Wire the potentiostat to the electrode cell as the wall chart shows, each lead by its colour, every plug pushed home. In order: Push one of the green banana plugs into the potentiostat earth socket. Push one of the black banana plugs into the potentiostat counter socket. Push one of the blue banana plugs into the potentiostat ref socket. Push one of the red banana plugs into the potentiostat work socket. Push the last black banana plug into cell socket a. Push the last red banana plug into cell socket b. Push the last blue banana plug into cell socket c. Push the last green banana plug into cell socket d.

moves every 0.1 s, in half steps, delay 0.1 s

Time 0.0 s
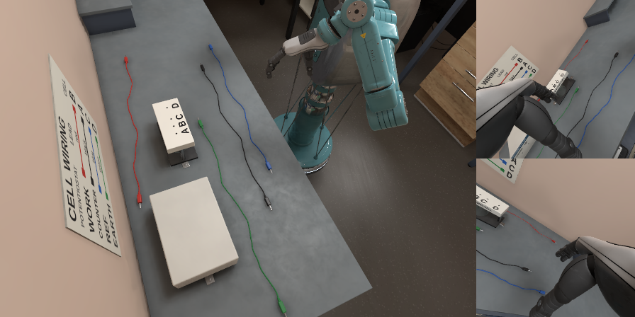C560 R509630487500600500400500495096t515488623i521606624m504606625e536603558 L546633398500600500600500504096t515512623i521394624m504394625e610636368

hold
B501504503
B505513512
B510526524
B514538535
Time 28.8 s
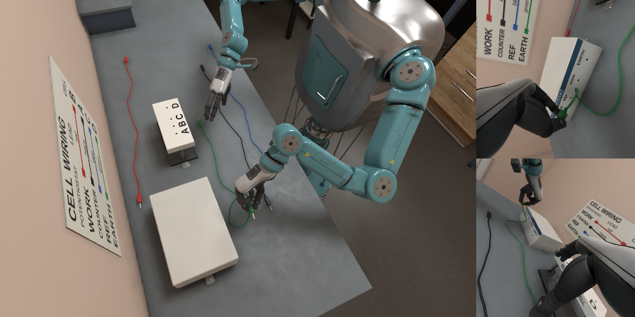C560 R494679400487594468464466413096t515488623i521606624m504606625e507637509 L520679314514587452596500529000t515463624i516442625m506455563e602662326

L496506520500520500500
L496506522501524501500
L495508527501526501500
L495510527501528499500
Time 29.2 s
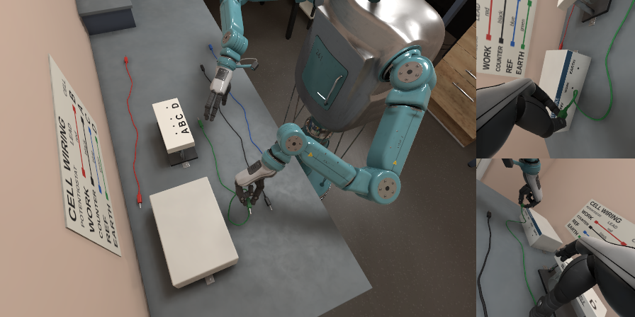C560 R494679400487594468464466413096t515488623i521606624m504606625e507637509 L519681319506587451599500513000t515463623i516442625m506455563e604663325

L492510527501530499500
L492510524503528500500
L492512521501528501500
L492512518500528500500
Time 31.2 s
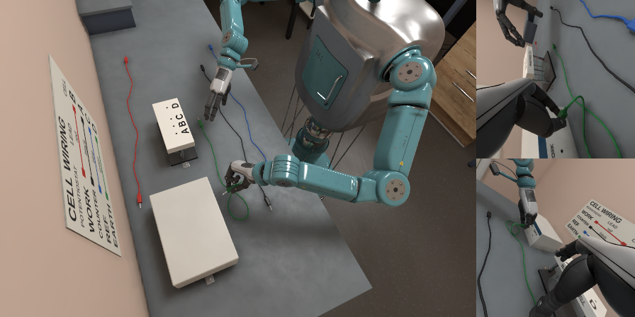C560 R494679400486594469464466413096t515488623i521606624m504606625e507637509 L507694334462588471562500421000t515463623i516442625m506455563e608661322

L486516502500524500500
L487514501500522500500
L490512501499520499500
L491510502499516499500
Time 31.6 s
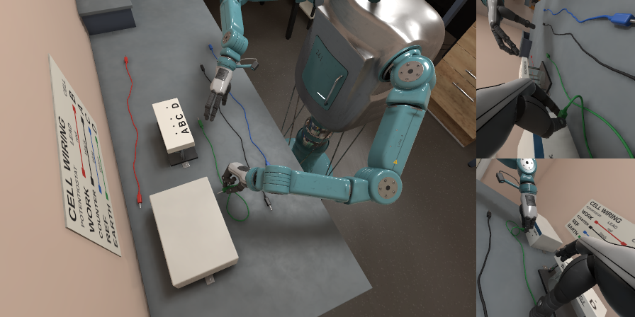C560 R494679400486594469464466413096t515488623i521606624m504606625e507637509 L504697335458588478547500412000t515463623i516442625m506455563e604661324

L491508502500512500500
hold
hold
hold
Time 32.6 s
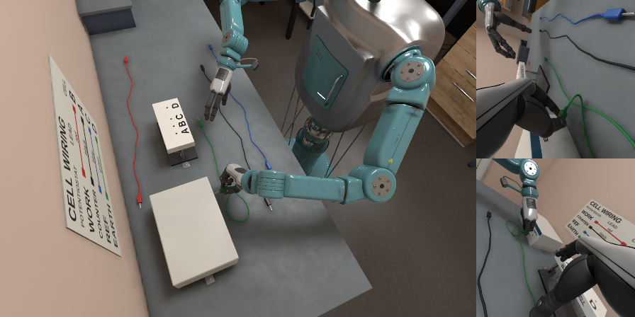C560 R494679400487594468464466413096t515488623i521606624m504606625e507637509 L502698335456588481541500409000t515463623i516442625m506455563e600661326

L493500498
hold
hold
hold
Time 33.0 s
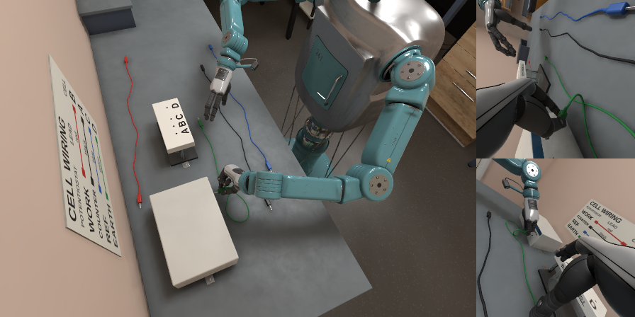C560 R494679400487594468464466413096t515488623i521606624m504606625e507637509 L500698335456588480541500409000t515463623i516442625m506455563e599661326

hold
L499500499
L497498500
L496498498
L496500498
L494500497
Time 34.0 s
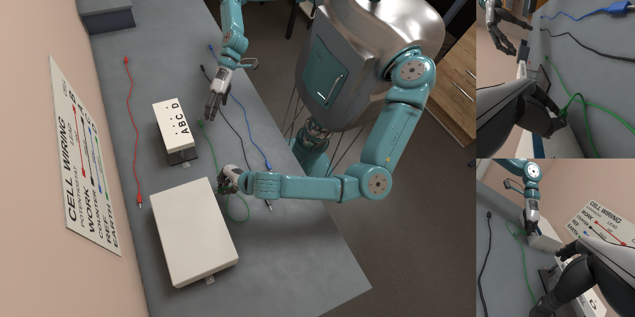C560 R494679400486594468464466413096t515488623i521606624m504606625e507637509 L500698335457588481541500409000t517463623i516442625m506455563e597660326

hold
hold
L497500494
L502500496
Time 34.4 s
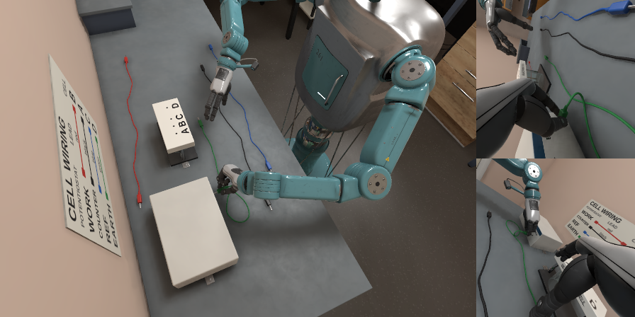C560 R494679400486594468464466413096t515488623i521606624m504606625e507637509 L500698335457588481541500409000t518463624i516442625m506455563e597660327

L504500496t501469485
L506500500
hold
L501498504
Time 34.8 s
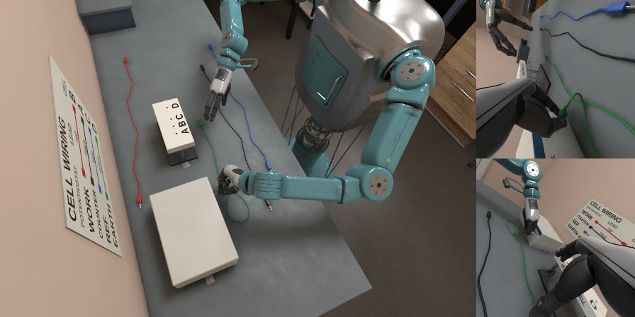C560 R494679400487594468464466413096t515488623i521606624m504606625e507637509 L500698334456588480541500409000t516463624i516442625m506455563e598661326

hold
hold
hold
L499500501
L498502504
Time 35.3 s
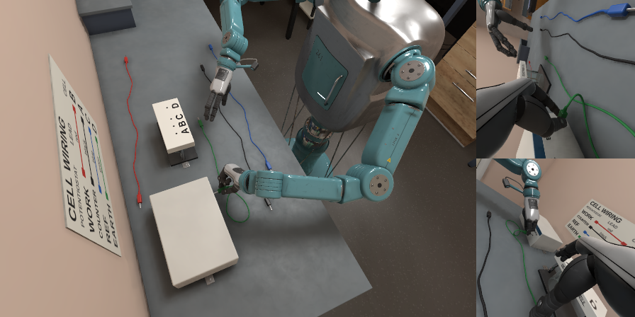C560 R494679400487594468464466413096t515488623i521606624m504606625e507637509 L501698335456588480541500409000t516463624i516442625m506455563e599661326

L497502503
L497500500
hold
L497500497
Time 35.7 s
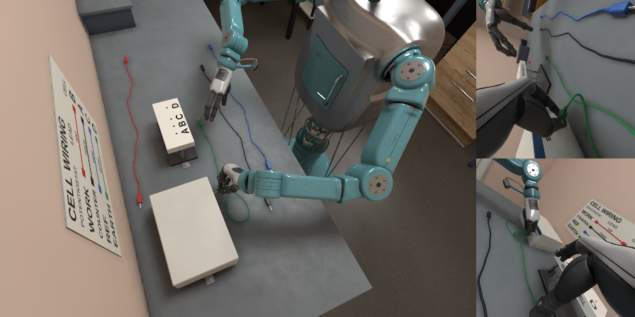C560 R494679400487594468464466413096t515488623i521606624m504606625e507637509 L500698335456588480541500409000t516463624i516442625m506455563e598661326

L496500498
hold
hold
hold
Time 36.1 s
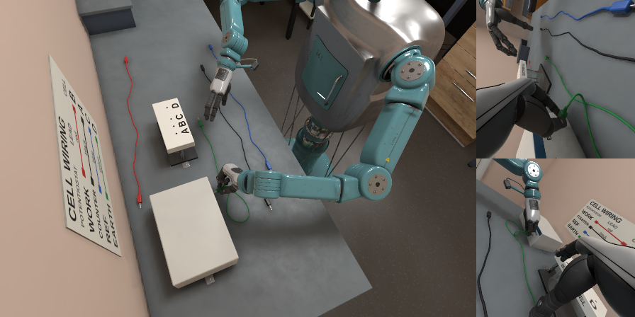C560 R494679400487594468464466413096t515488623i521606624m504606625e507637509 L499698335456588480541500409000t516463624i516442625m506455563e598661326

L497500497
L494500497
L494500497
L494500497
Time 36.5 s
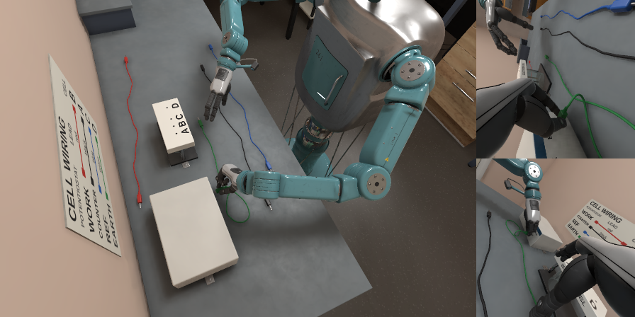C560 R494679400487594468464466413096t515488623i521606624m504606625e507637509 L499698335456588481541500409000t515463624i516442625m506455563e597660327

L493500495
L493500495
L493500495
L493500495
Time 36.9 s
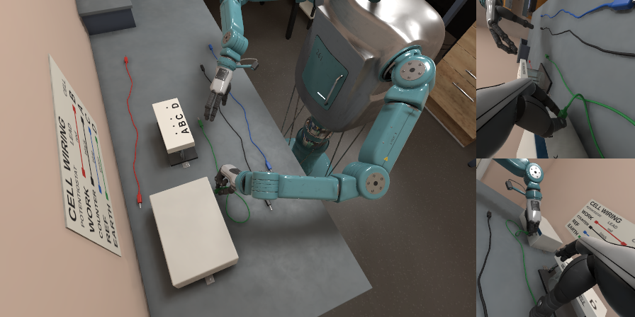C560 R494679400486594468464466413096t515488623i521606624m504606625e507637509 L498698334456588481541500409000t515463624i516442625m506455563e596660327

hold
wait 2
L494500497
L492502497
L490502495
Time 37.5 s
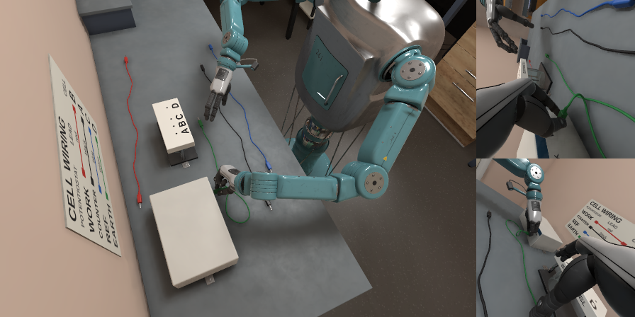C560 R494679400486594468464466413096t515488623i521606624m504606625e507637509 L497698334456588481541500409000t515463624i516442625m506455563e595660327

L489500494
L488500492
L488500492
L486500494
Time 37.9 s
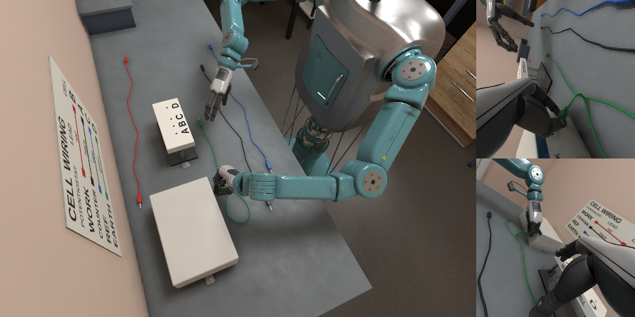C560 R494679400486594468464466413096t515488623i521606624m504606625e507637509 L497698334457588481541500409000t516463624i516442625m506455563e594660328

L485500492
hold
L487500495t501470485i506531483
hold
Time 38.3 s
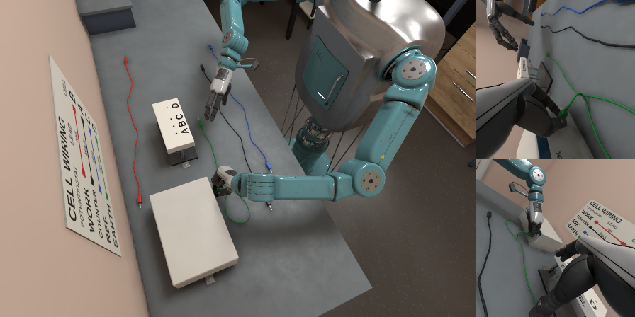C560 R494679400486594468464466413096t515488623i521606624m504606625e507637509 L496698333457588481541500409000t516463624i516442625m506455563e593659328

hold
hold
L493500495
L497500497
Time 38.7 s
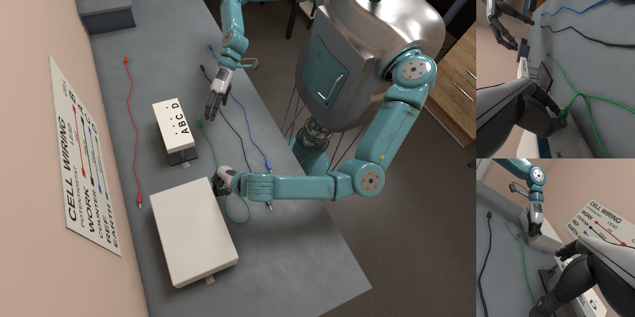C560 R494679400486594468464466413096t515488623i521606624m504606625e507637509 L495698333457588481541500409000t516463624i517442625m506455563e592659328

L499500499
L499500499
L500500500
L500500500
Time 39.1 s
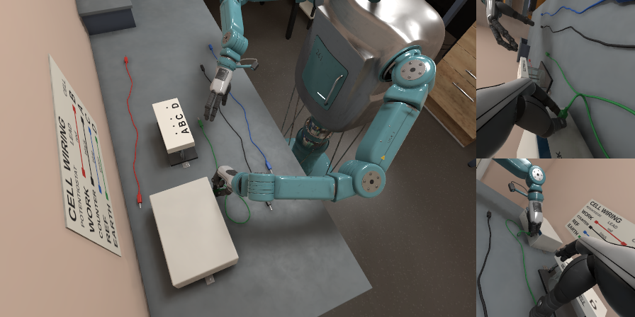C560 R494679400486594468464466413096t515488623i521606624m504606625e507637509 L496698333456588481541500409000t515463624i517442625m506455563e593660328

L500500500
hold
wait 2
L503498500
hold
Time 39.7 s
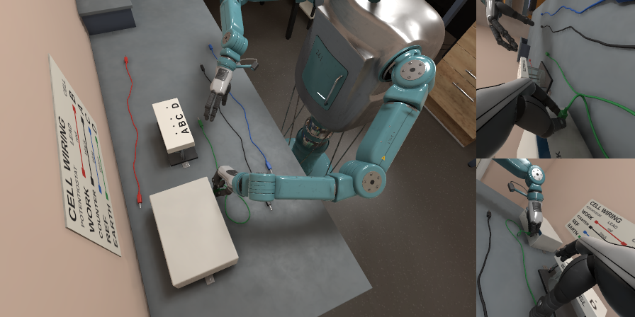C560 R494679400487594468464466413096t515488623i521606624m504606625e507637509 L496698333456588480541500409000t515463624i517442625m506455563e594660328

L503498500t504470485
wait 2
L499498499
L496498498
L496498498
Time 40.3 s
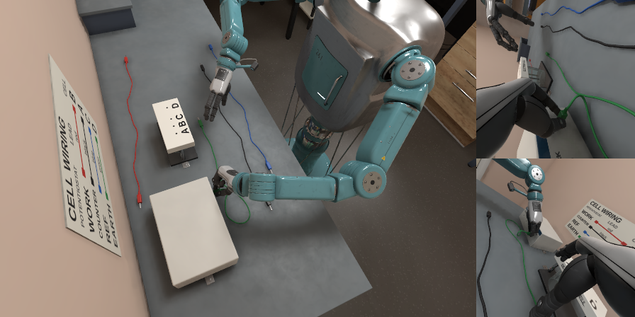C560 R494679400487594468464466413096t515488623i521606624m504606625e507637509 L496698333456588480541500409000t514463623i517442625m506455563e594660328

L496500498
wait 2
Lt502484494i503516493
Lt499500500i500501500
Lt499501500i499499500
Lt499501500i499499500
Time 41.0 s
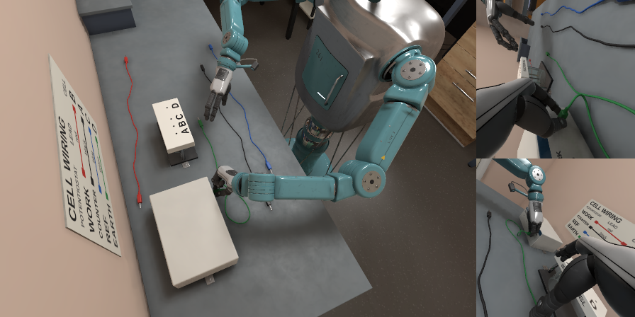C560 R494679400486594468464466413096t515488623i521606624m504606625e507637509 L496698333456588480541500409000t516464624i518442625m506455563e593660328

Lt499501500i499499500
Lt500502500i500498500
Lt500508500i499494500m500501504
L500500500t500507500i499493500
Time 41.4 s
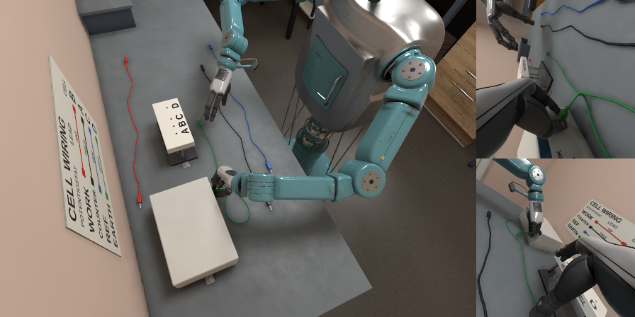C560 R494679400487594468464466413096t515488623i521606624m504606625e507637509 L495698333456588480541500409004t515466624i516439625m506455563e593660328

Li499496500m500501508
Lt500501500
hold
Lm500499503
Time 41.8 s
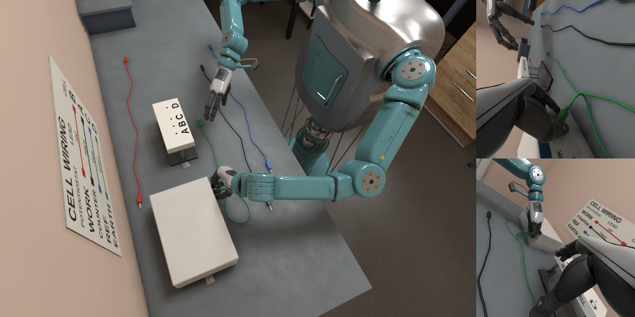C560 R494679400487594468464466413096t515488623i521606624m504606625e507637509 L495698333456588480541500409013t515473624i516433625m506457570e593659328

Lm500500502
Lm500500502
Lm500500502
L501492501
L506480503
L513466505500498500500
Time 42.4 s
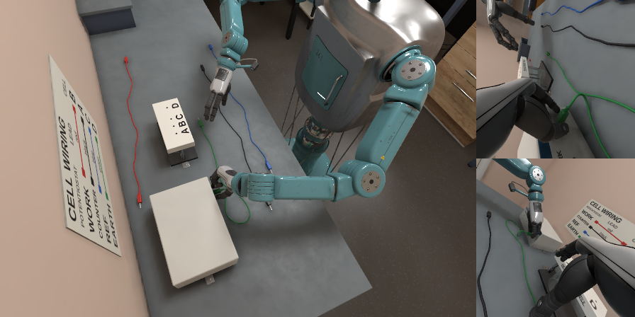C560 R494679400487594468464466413096t515488623i521606624m504606625e507637509 L495697333456588480541500409012t515473624i516433625m506457574e593659328

L518460505500492500500
L522460504500486500500
L525464501500482500500
L530464500500480500500
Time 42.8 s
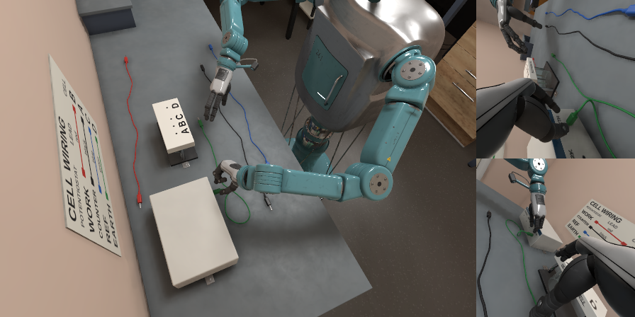C560 R494679400487594468464466413096t515488623i521606624m504606625e507637509 L499690334457588478546500411013t515473624i516433625m506457574e597658325

L535464500501478499500
L537468499501480499500
L533476497500484500500
L521486497500488500500e523488487
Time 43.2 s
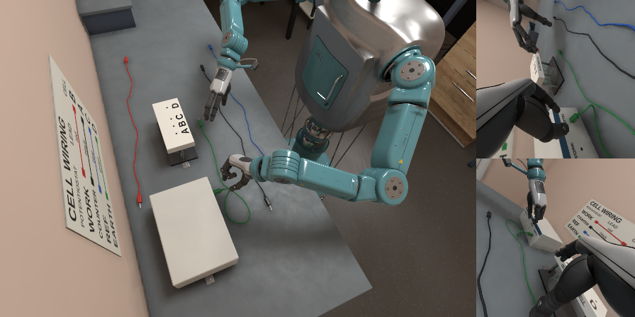C560 R494679400487594468464466413096t515488623i521606624m504606625e507637509 L506682334461588472559500419012t515472624i516433625m506457574e605656321

hold
hold
L500500500
hold
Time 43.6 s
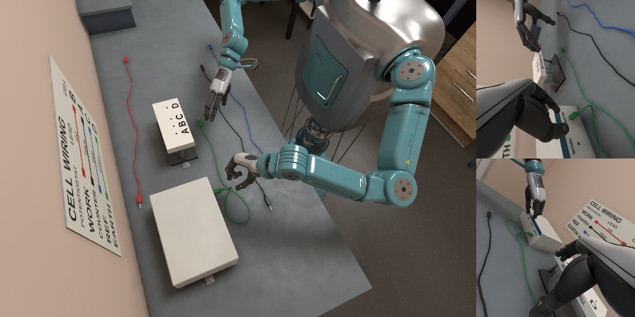C560 R494679400487594468464466413096t515488623i521606624m504606625e507637509 L509681333463588470563500422012t515472624i516433625m506457574e608654319

L504500499500498500500
L509502498500492500500
L514502495500484500500
L517500492500480500500
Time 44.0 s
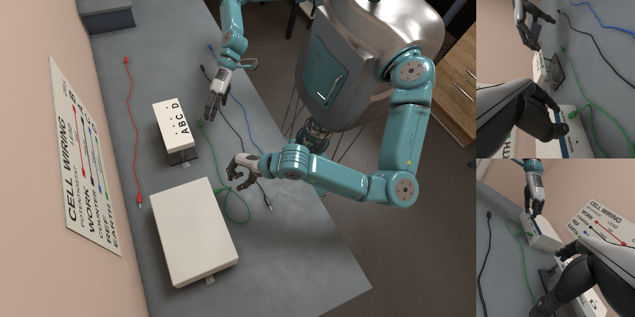C560 R494679400487594468464466413096t515488623i521606624m504606625e507637509 L510681333464588468566500425012t515472624i516433625m506457574e609654319

L520500492499476501500
L523502493499472501500
L524502491500472500500
L524504491500472500500
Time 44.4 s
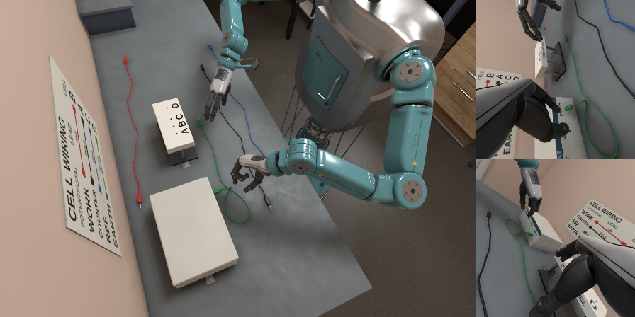C560 R494679400487594468464466413096t515488623i521606624m504606625e507637509 L515681331470587462579500438012t515472624i516433625m506457574e614655318

L524504494500470500500
L524506494500470500500
L523506495499470499500
L521508497499472499500
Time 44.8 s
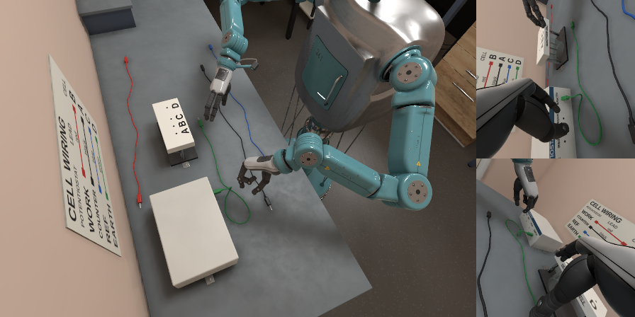C560 R494679400487594468464466413096t515488623i521606624m504606625e507637509 L520682329479588457590500457012t515472624i516433625m506457574e618655318

L520508498499472501500
L521510500499472501500
L520510501500470500500
L518512499499470499500
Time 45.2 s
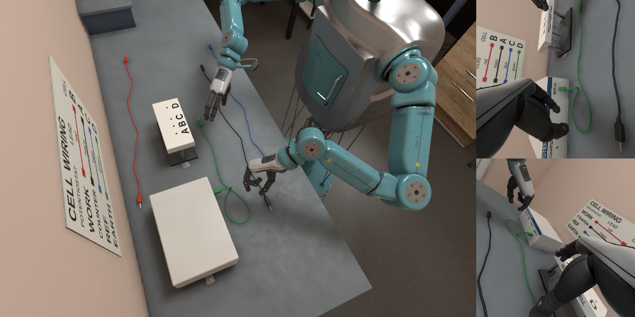C560 R494679400487594468464466413096t515488623i521606624m504606625e507637509 L525684328488587452597500476012t515472624i516433625m506457574e619657319

L517512498499472499500
L516514499499472499500
L516516499500470500500
L517516501500470500500
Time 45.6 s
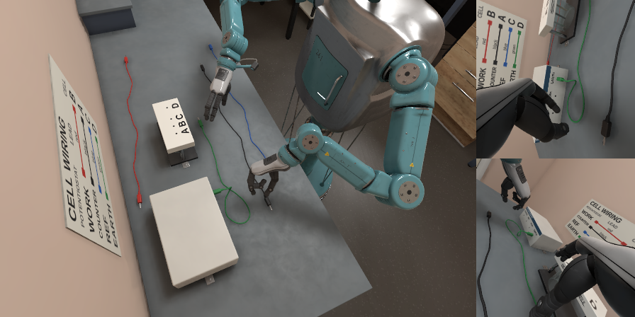C560 R494679400487594469464466413096t515488623i521606624m504606625e507637509 L529686328499587451600500498012t515472624i516433625m506457574e617661321

L516516499499472501500
L516518499497472500500
L517520501499472499500
L515522502499472499500
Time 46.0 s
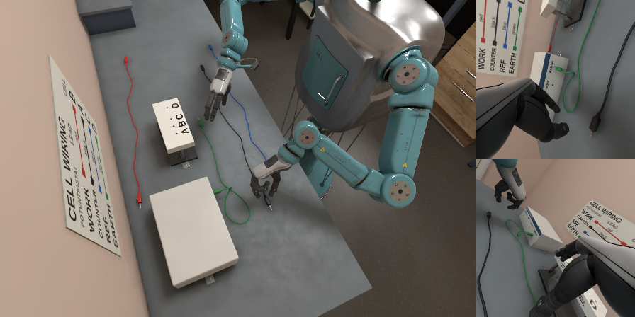C560 R494679400487594469464466413096t515488623i521606624m504606625e507637509 L533690328509587451598500519012t515472624i516433625m506457574e616665323

L513530502500476500500
L510540505500480500500
L508542506500482500500
L507540505500486500500
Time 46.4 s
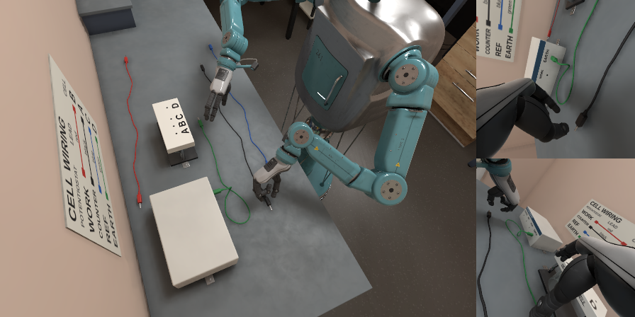C560 R494679400487594469464466413096t515488623i521606624m504606625e507637509 L536697329517587453594500535012t515472624i516433625m506457574e614669327

L506532503500492500500
L503526503500496500500
L500520500
L499516499
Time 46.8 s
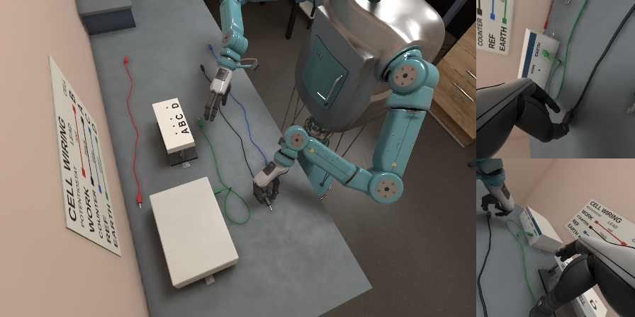C560 R494679400487594468464466413096t515488623i521606624m504606625e507637509 L537703330520587455592500540012t515472624i516433625m506457574e614673330

L499514499
L500512500
L500508500
hold
